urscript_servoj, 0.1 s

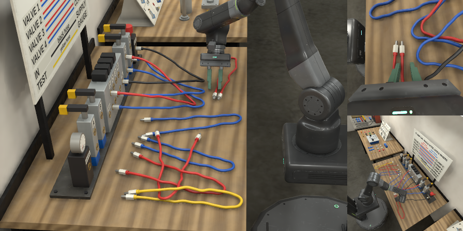R joints 32 34 88 27 76 -131, 425 -182 16, 1 51 -86, 100 -2 0, 26. Torso joints 324. Base. Camera 302 1563 1025, 13 -83 -54, -99 -13 -5
servoj([0.5562, 0.5963, 1.5365, 0.4645, 1.3252, -2.2944])
rq_move(194)
set_torso([0.324])
set_base([0.000, 0.000, 0.0000])

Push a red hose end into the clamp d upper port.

servoj([0.5349, 0.6055, 1.5205, 0.4374, 1.3477, -2.3343])
set_base([0.000, 0.000, 0.0004])
